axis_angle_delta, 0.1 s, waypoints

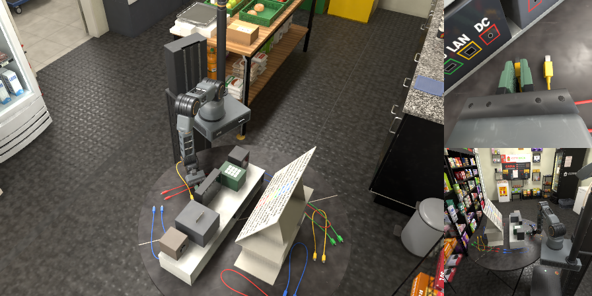R 371 -327 24, 84 -22 -50, -26 -97 0, 12. Base. Camera 1315 -996 1535, -53 45 -72, 64 77 1

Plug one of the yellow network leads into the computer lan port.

position: -0.1 0.2 1.3; rotation: 0.93 0.23 0.29 5.2; gripper: 0.0
